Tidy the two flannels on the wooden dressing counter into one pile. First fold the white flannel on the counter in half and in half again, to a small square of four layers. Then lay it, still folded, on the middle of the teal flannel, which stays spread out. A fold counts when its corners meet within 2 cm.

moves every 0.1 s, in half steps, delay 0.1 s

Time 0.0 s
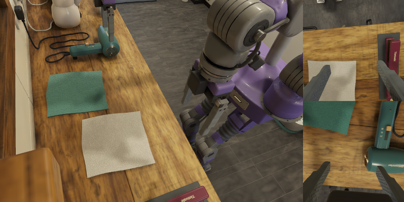C550 R469613418500600500463500593080e567534448 L532599321500600500537500407080e623525372

hold
R502508501 L502508501
R502522501e502522501 L502522501e500520500
R502536501e502544501 L502534501e500540500
R502536501e502554501 L502536501e500550500
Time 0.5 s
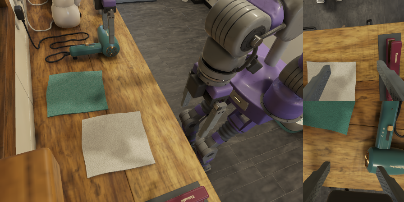C550 R469618418500600500463500593080e567538448 L532604321500600500537500407080e623529372

R500520500e500538500 L500520500e498536499
R497508498
hold
hold
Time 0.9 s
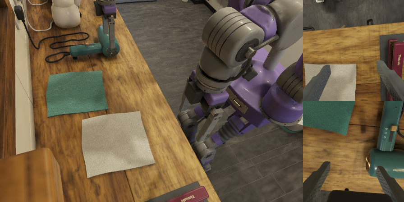C550 R468620418500600500463500593080e567543448 L532606321500600500537500407080e623534372

hold
hold
R502502492 L501502498497504501500
R505504480499500502500 L503506499495508501500
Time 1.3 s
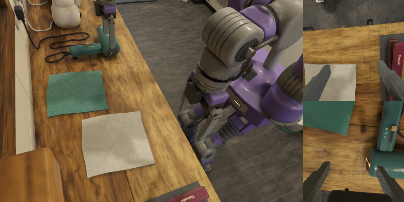C550 R469620418500600500463500593080e567543448 L533606321500600500537500407080e623533372

R514506460498502503500 L510508499491516504500
R524510440499502506500 L515512497486524508500
R531512416498502508500 L521516496479534508500
R537516397498504508500 L524520495475542511500
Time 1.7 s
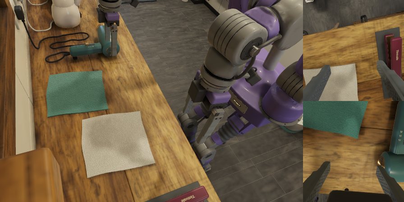C550 R473623405496600499464500593080e570542446 L535609320494599489520491402080e630532375

R543518388497504510500 L525522496472546512500
R545518385497504510500 L525524496472546512500
R543518384494504510500 L527524497471546513500
R541518383494504510500 L526522495470546512500
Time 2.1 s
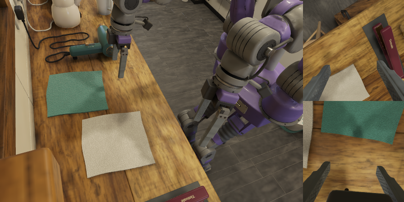C550 R482626381489599497467499594080e573542441 L541614320479594474488471405080e644531383

R543518384497504510500 L526522495470546512500
R545518385497504510500 L524522495472546512500
R543518384495502509500 L523522497472548512500
R541518387495502509500 L523520497471548513500
